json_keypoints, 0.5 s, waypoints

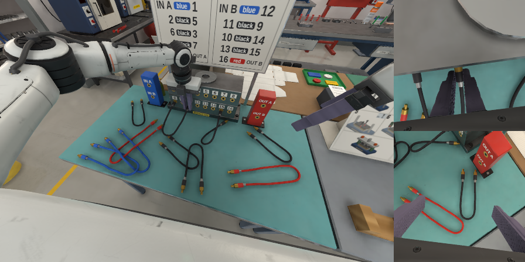R 446 -253 1106, 26 23 -94, 67 -75 0, 128. L 618 142 925, 17 -2 -99, -11 -99 0, 15. Base. Head 10 52. Camera 144 13 1356, 61 11 -79, 17 -98 0
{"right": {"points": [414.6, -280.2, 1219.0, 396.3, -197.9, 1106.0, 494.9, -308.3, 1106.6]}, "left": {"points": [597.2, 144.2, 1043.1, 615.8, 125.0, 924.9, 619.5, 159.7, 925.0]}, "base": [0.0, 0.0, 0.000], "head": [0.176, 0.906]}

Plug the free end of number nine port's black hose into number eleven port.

{"right": {"points": [414.7, -280.2, 1219.0, 396.4, -197.9, 1106.0, 495.0, -308.3, 1106.5]}, "left": {"points": [602.3, 143.5, 1044.9, 622.9, 131.5, 926.9, 625.0, 151.4, 926.9]}, "base": [-0.1, 0.0, 0.000], "head": [0.175, 0.905]}
